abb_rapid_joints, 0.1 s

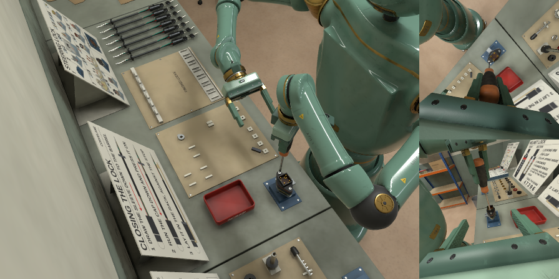R joints 67 64 -77 124 -60 37 -76, 387 -82 996, 2 94 -35, 100 -1 1, 95. L joints 91 23 -70 117 144 -137 -95, 384 62 1038, -1 -1 -100, 86 51 -1, 29. Torso joints 304. Base. Camera 793 515 1919, -22 -52 -82, -89 45 -5
T_ROB_R: MoveAbsJ [67.3,64.0,-77.1,124.4,-60.0,37.5,-76.4], vmax, fine, tool0;
T_ROB_R: g_MoveTo 95.4;
T_ROB_L: MoveAbsJ [91.3,23.2,-70.1,116.9,144.1,-137.3,-94.6], vmax, fine, tool0;
T_ROB_L: g_MoveTo 28.9;
Set_torso [304.3];
Set_base [0.0,0.0,0.0];

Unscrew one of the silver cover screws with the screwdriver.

T_ROB_L: MoveAbsJ [90.6,23.2,-70.3,117.2,143.3,-137.1,-94.5], vmax, fine, tool0;
T_ROB_L: g_MoveTo 0.0;
